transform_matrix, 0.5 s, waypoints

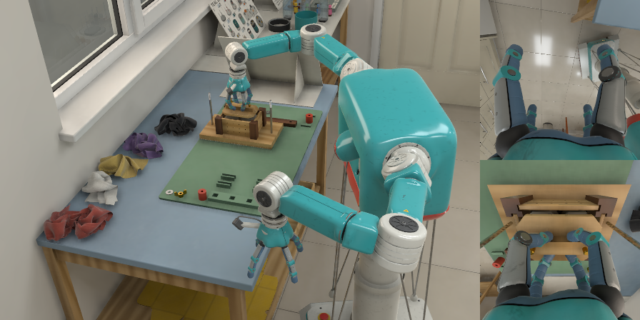R 434 -519 137, 0 0 -100, 38 -93 0, 31, tips 0 -24 122, 23 0 122, 0 21 122, -20 0 123. L 384 397 217, 0 0 -100, 51 -86 0, 126, tips 0 73 123, 73 0 123, 0 -73 123, -73 0 123. Base. Camera 460 1419 1224, -1 -82 -57, -100 5 -6
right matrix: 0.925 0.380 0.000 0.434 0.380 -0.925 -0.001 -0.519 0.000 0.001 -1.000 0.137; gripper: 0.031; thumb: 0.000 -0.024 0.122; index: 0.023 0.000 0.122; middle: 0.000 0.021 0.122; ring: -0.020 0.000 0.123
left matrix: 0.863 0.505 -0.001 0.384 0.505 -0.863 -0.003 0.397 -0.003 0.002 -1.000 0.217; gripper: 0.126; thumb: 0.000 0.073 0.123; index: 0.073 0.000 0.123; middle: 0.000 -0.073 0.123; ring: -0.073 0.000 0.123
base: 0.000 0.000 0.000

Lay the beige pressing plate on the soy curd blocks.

right matrix: 0.922 0.386 -0.001 0.434 0.386 -0.922 -0.001 -0.519 -0.001 0.001 -1.000 0.130; gripper: 0.016; thumb: 0.000 -0.006 0.113; index: -0.001 0.004 0.109; middle: 0.000 -0.001 0.111; ring: 0.004 0.004 0.109
base: 0.000 0.000 -0.001
